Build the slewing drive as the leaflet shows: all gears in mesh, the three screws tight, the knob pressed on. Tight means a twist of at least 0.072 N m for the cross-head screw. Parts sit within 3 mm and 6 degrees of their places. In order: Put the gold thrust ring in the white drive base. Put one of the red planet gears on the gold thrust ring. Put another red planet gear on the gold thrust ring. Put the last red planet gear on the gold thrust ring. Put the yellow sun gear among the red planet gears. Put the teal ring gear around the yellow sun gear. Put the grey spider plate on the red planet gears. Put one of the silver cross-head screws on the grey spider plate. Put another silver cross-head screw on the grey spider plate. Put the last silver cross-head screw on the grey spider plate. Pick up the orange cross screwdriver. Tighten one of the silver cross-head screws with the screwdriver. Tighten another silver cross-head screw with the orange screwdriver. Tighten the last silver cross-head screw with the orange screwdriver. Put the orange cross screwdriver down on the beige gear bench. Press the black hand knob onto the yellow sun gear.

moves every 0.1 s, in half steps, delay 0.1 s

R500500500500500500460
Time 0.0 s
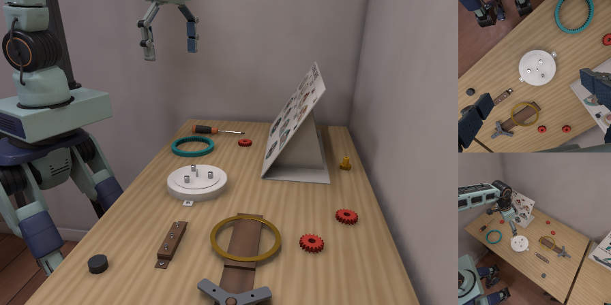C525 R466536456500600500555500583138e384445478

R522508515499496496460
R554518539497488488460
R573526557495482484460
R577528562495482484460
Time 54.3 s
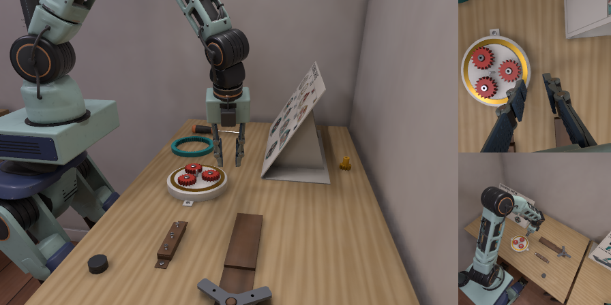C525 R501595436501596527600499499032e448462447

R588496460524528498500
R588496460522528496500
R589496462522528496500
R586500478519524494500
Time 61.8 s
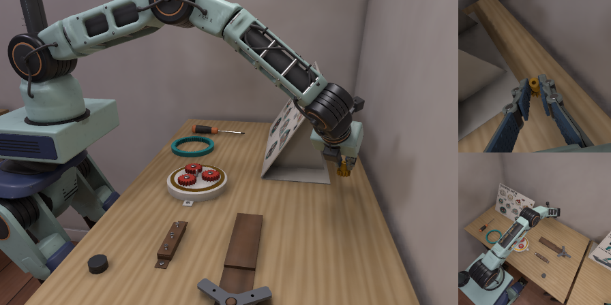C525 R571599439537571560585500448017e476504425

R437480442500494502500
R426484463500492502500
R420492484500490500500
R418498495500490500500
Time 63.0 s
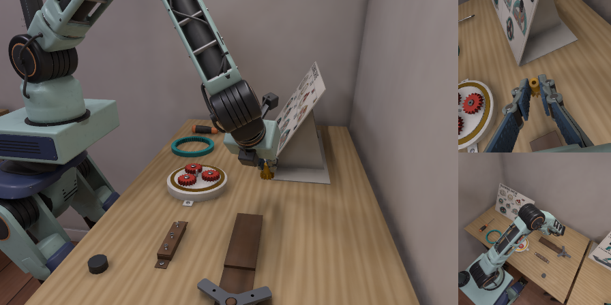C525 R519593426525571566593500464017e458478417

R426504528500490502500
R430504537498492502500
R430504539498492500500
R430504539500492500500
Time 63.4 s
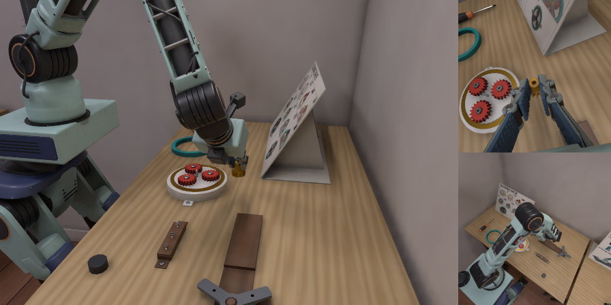C525 R502594431521571567595500470017e452472418

R428504538502492502500
R428504538500492502500
R431504537500494502500
R448508530500496502500e492492512
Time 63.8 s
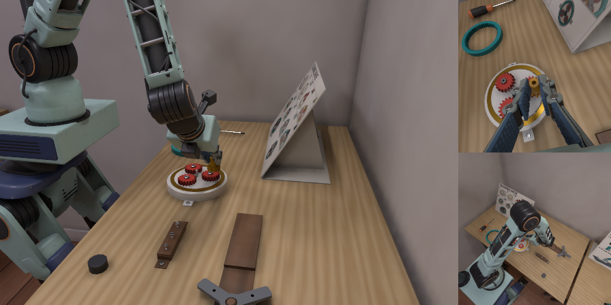C525 R486595439518571568597500475017e447467419

R469512520
R479514516
R480514516
R488508510
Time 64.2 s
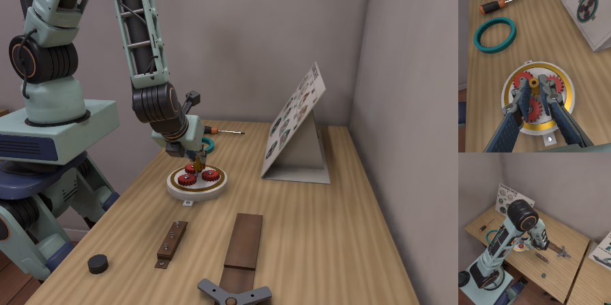C525 R478597445516571569597501477017e446466421

hold
hold
hold
R502502500500498500500
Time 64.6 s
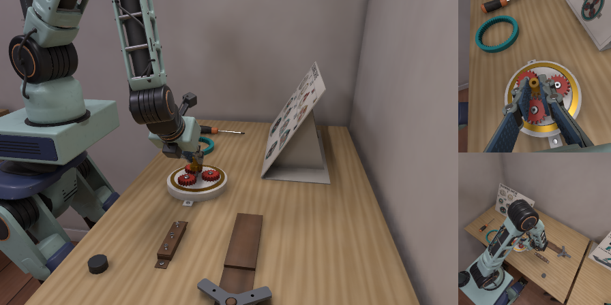C525 R476598446516571569597501477017e447466420

hold
R500502502
R500502502
R500504500
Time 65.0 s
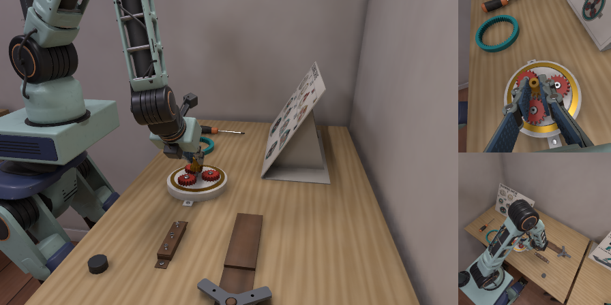C525 R476599446515571569597501477017e447466420

R500506500
hold
R500506502
R500508502
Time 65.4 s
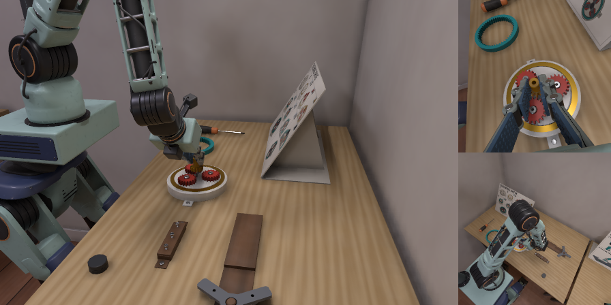C525 R477599446515571569597501477017e447467420

R500508502
R500506502
R500506502
R500504502
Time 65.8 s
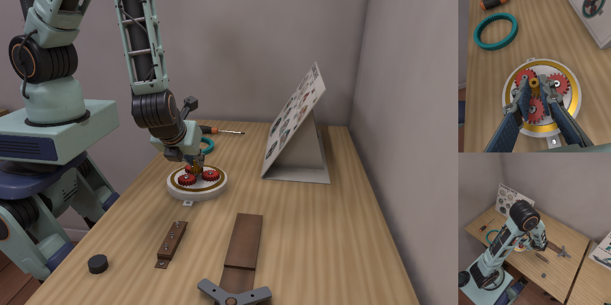C525 R477601446515571569597501478017e448468420

R500504502
R500506502
R500506502
R500504502
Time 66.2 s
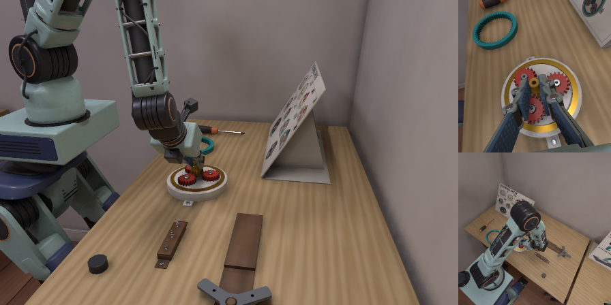C525 R477602446515571569597501478017e449468419

hold
R500502502
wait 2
R500502502
R500506502
R500508502
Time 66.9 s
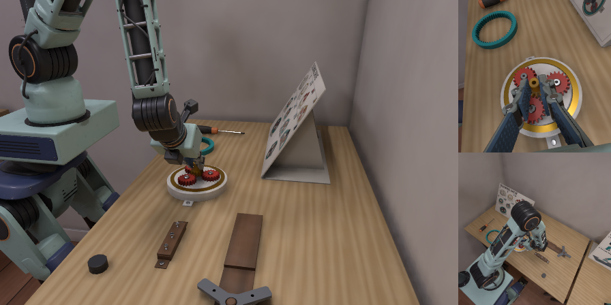C525 R477602446515571569597501478017e449469419

R500510502
R500508502
R500506502
hold
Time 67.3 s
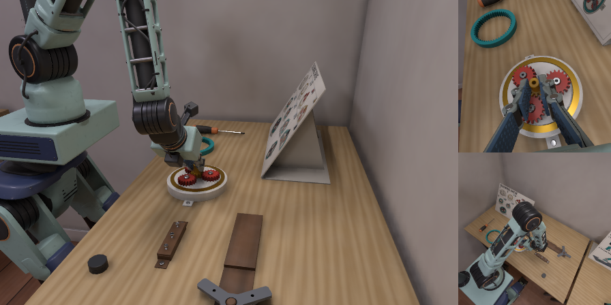C525 R477604446515571569597501478017e450470418

hold
R500502502500500500514
R500502502500500500510
hold
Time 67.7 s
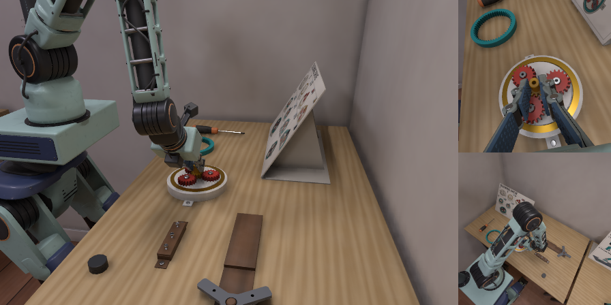C525 R477604446515571569597501478021e451470418

hold
hold
hold
R499490496
R499478492
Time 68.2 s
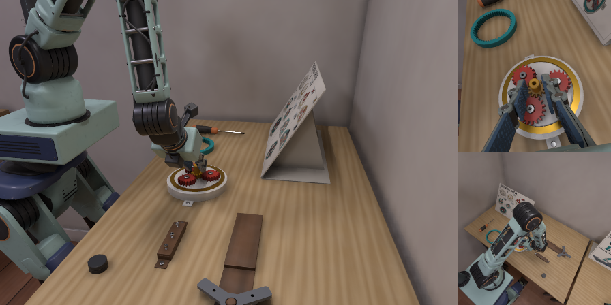C525 R477604446515571569597501478027e451471418

R499474492
R499476492
R499476492
R499476496498498500503
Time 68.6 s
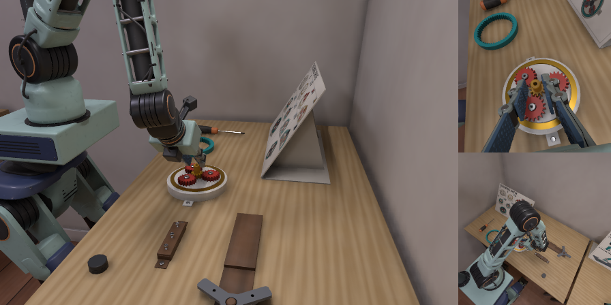C525 R476599444515571569597501478027e447467419

R503478516490488500500
R507482539482478499500
R509482551478474502500
R509480549478474502500
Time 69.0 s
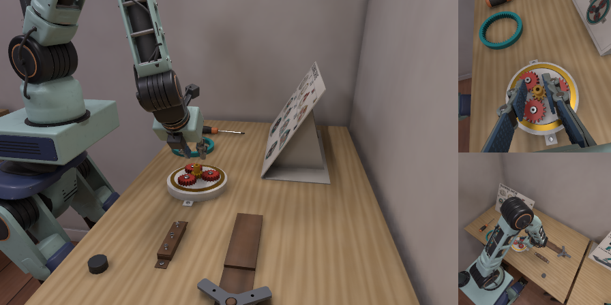C525 R477595448510576564599499486030e443461427

R511480547478472500500
R509482549478472500500
R505494560479472498500
R501506571482470493500
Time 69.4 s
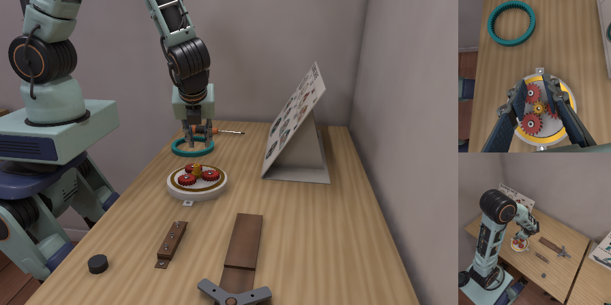C525 R479591458497586551600500507030e438456440

R497514574482470491500
R497514574482470489500
R499512571484470489500
R499512571484472489500
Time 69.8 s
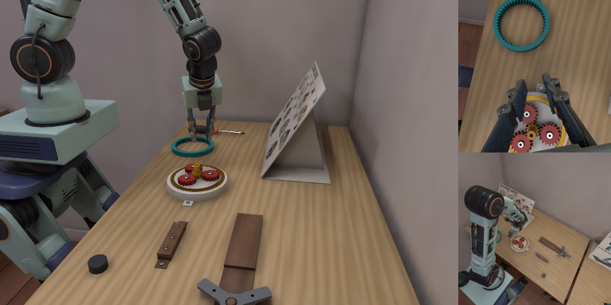C525 R479593474492593537595497530030e436455450

R497514572484472489500
R497512574484470491500
R499512573484470491500
R499512573482470489500
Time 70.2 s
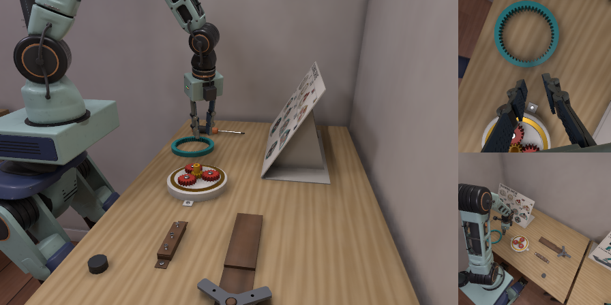C525 R479596489492597523586495551030e435455462

R499512573482470489500
R499512573484470489500
R499512573484470491500
R500512569484474491500
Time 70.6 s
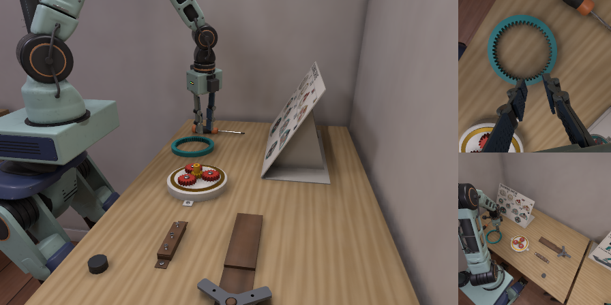C525 R479599505496600508571497570030e434459476

R500518555491484494500
R497526537
R497528529
R495528529
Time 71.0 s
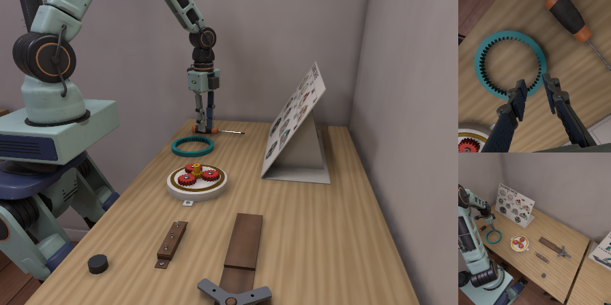C525 R479602517500600499562500579030e433464488

R497526531
R497524527
R497514517
hold
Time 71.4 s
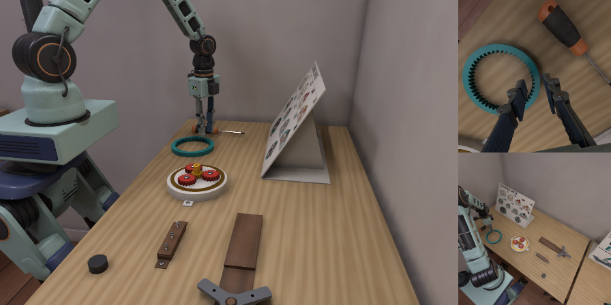C525 R478608524500600500562500579030e435468493

R500500500
hold
R500502500500498500503
R500508498500498500503
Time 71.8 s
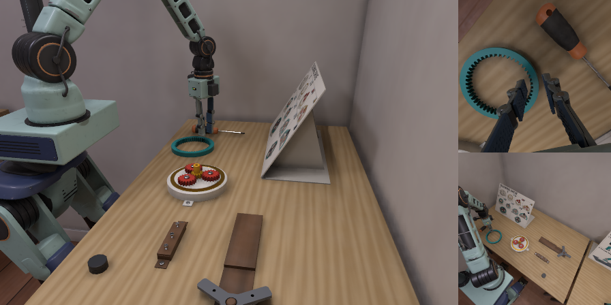C525 R478609524500600500562500579030e435469493

R500516498500500500495
R498520500
R498520500
R498520500
